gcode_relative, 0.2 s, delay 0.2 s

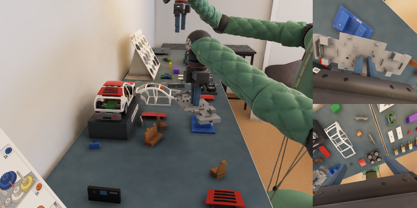R 739 -36 1187, 0 0 -100, 0 -100 0, 110. L 565 423 985, 0 0 -100, -56 83 0, 12. Camera 418 1312 1336, 29 -88 -38, -95 -32 1

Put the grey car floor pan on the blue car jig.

T1 G91 G1 X0.0 Y0.1 Z0.0
T2 G91 G1 X-6.1 Y-25.1 Z-0.2 A-0.1 B0.4 C-6.2 S0.4
